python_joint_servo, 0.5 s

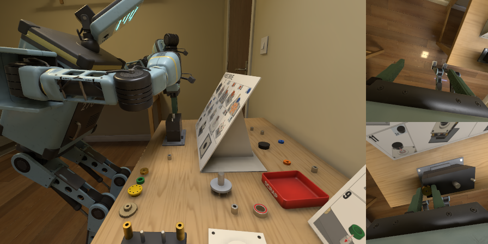R joints 116 12 -74 95 -97 105 82, 486 -4 113, 1 0 -100, -1 -100 0, 23. L joints 135 66 -73 109 105 -114 47, 448 363 248, 0 0 -100, 0 -100 0, 110. Torso joints 306. Base. Camera 570 -757 297, -6 95 -30, 100 5 -5
right.servo_j([2.023, 0.210, -1.290, 1.665, -1.689, 1.834, 1.431])
right.gripper.move(0.023)
left.servo_j([2.364, 1.152, -1.275, 1.898, 1.827, -1.997, 0.815])
left.gripper.move(0.110)
torso.move(0.306)
base.move(0.000, 0.000, 0.000)

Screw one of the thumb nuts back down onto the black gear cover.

right.servo_j([1.997, 0.207, -1.258, 1.671, -1.715, 1.856, 2.170])
right.gripper.move(0.019)
base.move(0.000, 0.000, -0.001)
